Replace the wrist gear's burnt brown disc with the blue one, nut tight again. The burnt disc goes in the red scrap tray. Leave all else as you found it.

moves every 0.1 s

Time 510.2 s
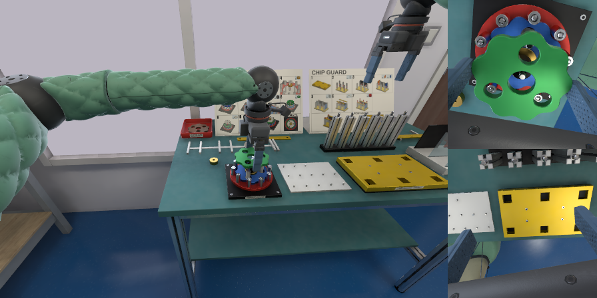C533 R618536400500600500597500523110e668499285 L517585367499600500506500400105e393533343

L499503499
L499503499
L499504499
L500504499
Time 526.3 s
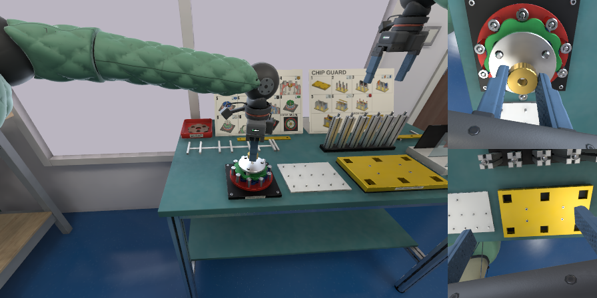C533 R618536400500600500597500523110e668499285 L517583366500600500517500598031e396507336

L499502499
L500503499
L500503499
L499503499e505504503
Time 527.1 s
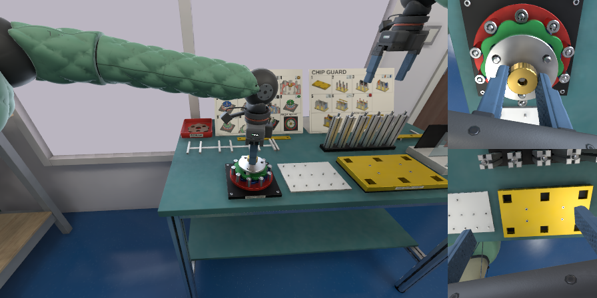C533 R618535400500600500597500523110e668499285 L517586367500600500517500598031e396508336

L499501498
hold
L500499499
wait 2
L500499499500522500500
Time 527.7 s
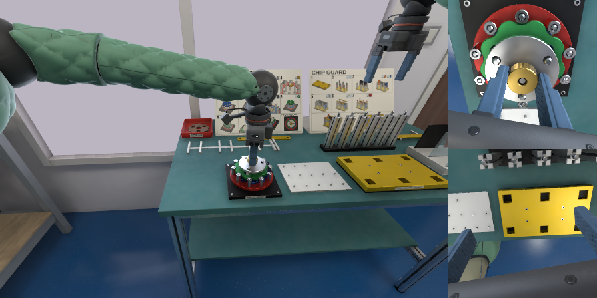C533 R618535400500600500597500523110e668499285 L517587367500600500517500598031e397508337

L500500499500545500500e500522509
L500500499500554500500
L500500499500555499500
L500500499500556499500e500525508
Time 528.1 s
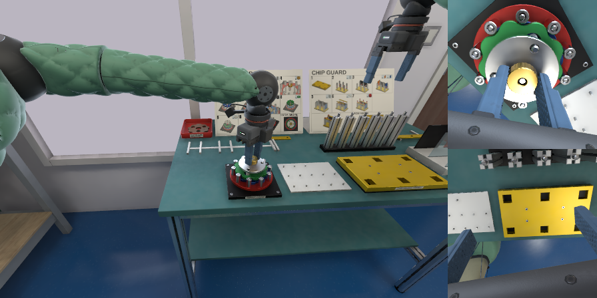C533 R618536400500600500597500523110e668499285 L517587367500600500578500562031e395517339

L500500499500555500500
L500500499500556500500
L500500499500555500500e502521507
L500500499500554500500
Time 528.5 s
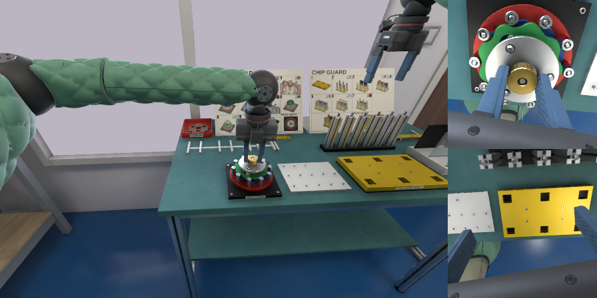C533 R619535400500600500597500523110e668499285 L517587366500600500599500486031e394524341

L500500499500556500500e503519506
L500500499500555500500
L500500499500555500500
L500500499500555500500e505517505
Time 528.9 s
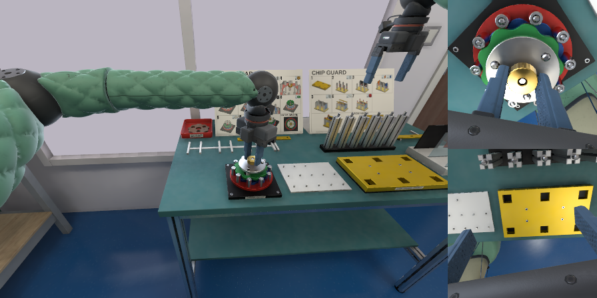C533 R619536400500600500597500523110e668499285 L517587367499600500557500418031e393531343

L500500499500555500500
L500500499500555500500e503516504
L500500499500556500500
L500500499500555500500e505515504
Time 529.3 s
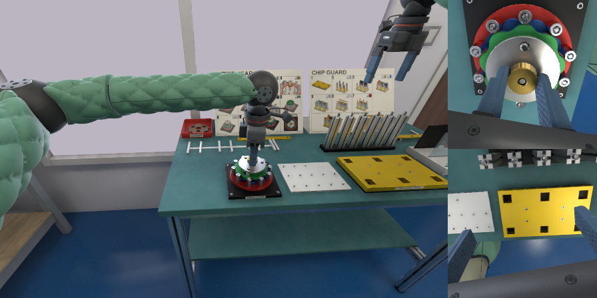C533 R619535400500600500597500523110e668499285 L517587367499600500478500402031e393536344

L500500499500555500500
L500500499500556500500e502514503
L500500499500555500500
L500500499500554500500
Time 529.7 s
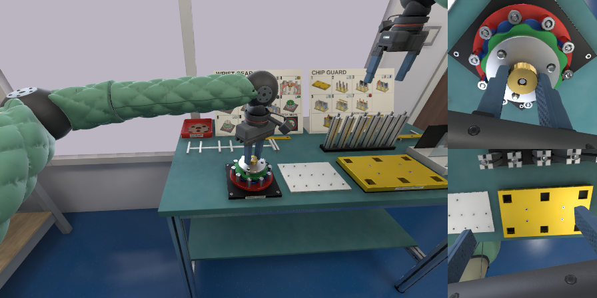C533 R619535400500600500597500523110e668499285 L517587367499600500414500449031e393541345

L500500498500555500500e504514503
L500500498500555500500
L500500498500556500500e503511502
L500500498500555500500
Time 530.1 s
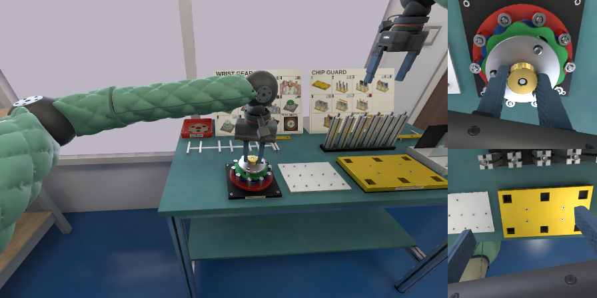C533 R619535400500600500597500523110e668499285 L517587367500600501404500528031e394544345

L500500498500555500500
L500500498500556500500e505512503
L500500498500552500510
L500500498500532500509
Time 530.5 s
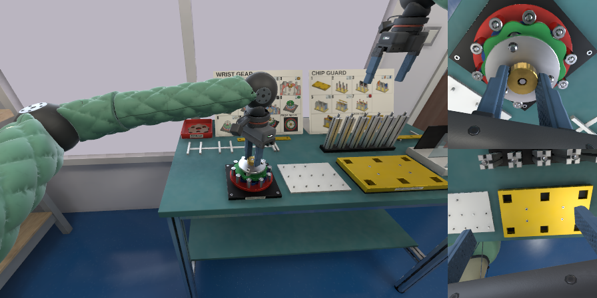C533 R618536400500600500597500523110e668499285 L517588367501600500453500588033e394549346

L500499499500508500500
L499497500500479500500e502496500
L498498499500457500500
L498498498500448500500
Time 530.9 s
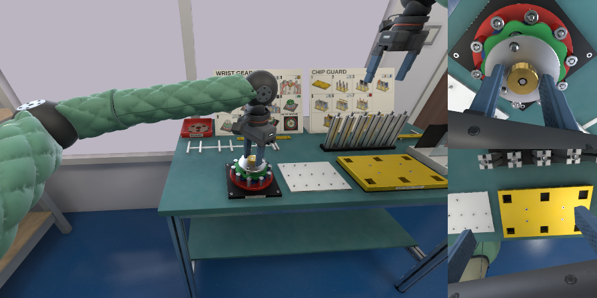C533 R618535400500600500597500523110e668499285 L517587367500600500442500582040e394547345

L499498499500445500500e504496501
L499498499500445500500
L500498499500446500500e502492500
L500499499500445500500
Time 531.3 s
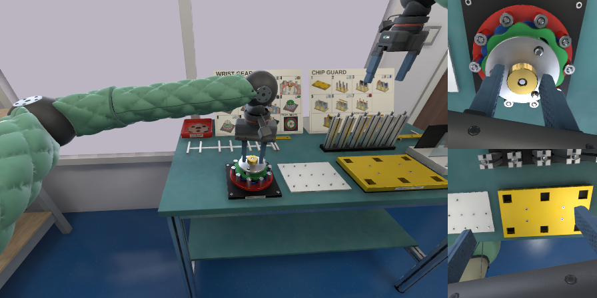C533 R618535400500600500597500523110e668499285 L517587367500600500400500504040e393544345

L499498499500446500500
L499498499500446500500e503493500
L499498499500445500500
L499499499501445500500
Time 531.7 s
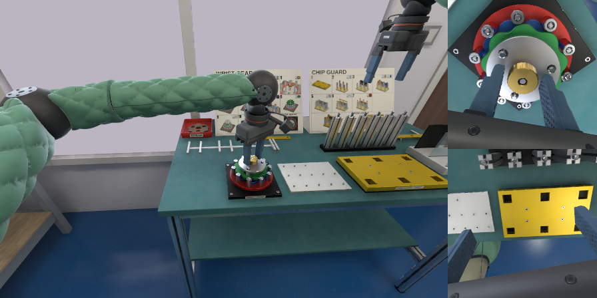C533 R618535400500600500597500523110e668499285 L517587367500600500429500429040e393539344

L499499499500446500500e503493500
L499498499500445500500
L500498498500445500500e505490500
L500499498500445500500
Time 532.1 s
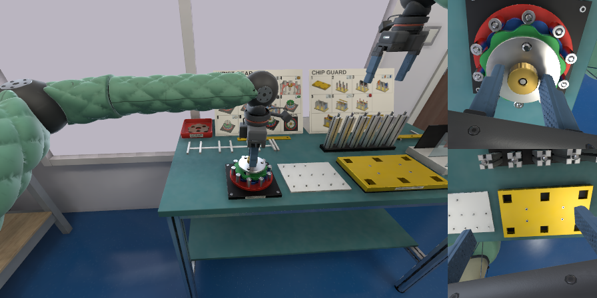C533 R618536400500600500597500523110e668499285 L517588366499600500504500400040e393535344

L499498499500447500500e503490499
L499498499500446499500
L499498499500446499500
L499498499500445500500e505488499
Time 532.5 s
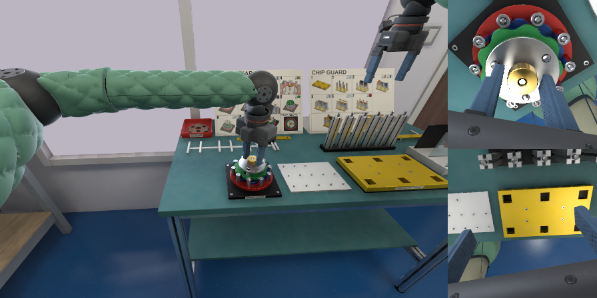C533 R618535400500600500597500523110e668499285 L517587367500600500575500433040e393530342

L500498499500445500500
L500498498500446500500e504487498
L499499498500446500500
L499499499500446500500
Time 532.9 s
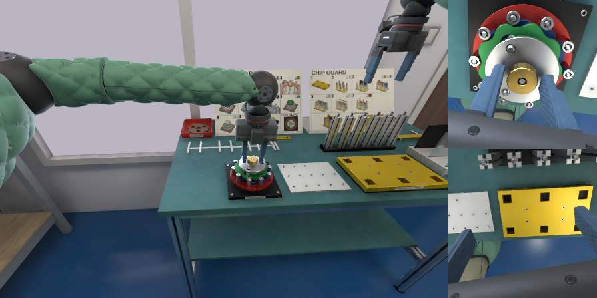C533 R618536400500600500597500523110e668499285 L517587366499600499600501509040e394522341

L500498499500445499500e505485497
L500498499500445500500
L499498499500446500500
L499499499500446500500e506486497
